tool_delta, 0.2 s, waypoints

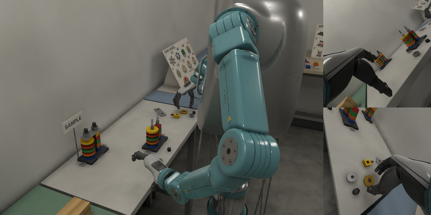R 123 667 1395, 0 100 0, -98 0 -20, 52, tips 15 13 125, 21 81 125, 4 81 125. L -57 628 782, -41 77 49, 49 64 -59, 96, tips 15 12 123, 21 -106 124, 4 -106 125. Base. Camera 710, 0 44 90, 100 0 0

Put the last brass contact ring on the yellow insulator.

R501500504i500500500m500500500 L500500500 B500500500
